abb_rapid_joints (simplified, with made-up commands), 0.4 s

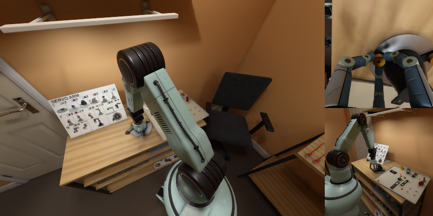R joints 5 35 121 2 18 26, 401 -41 839, 0 0 -100, 84 -55 0, 21, tips 0 -18 147, 16 10 147, -16 10 147. Torso joints 302. Base. Head -48 48. Camera 23 151 1553, 45 -50 -74, -74 -67 0
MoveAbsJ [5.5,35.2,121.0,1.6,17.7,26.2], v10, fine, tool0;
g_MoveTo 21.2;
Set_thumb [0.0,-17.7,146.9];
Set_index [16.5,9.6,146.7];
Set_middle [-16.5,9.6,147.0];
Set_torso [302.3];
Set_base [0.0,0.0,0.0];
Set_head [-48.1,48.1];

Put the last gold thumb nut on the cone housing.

MoveAbsJ [5.4,35.5,120.8,1.6,17.6,26.3], v10, fine, tool0;
g_MoveTo 23.3;
Set_thumb [0.0,-19.9,146.8];
Set_index [18.7,10.4,146.8];
Set_middle [-17.5,10.5,146.7];
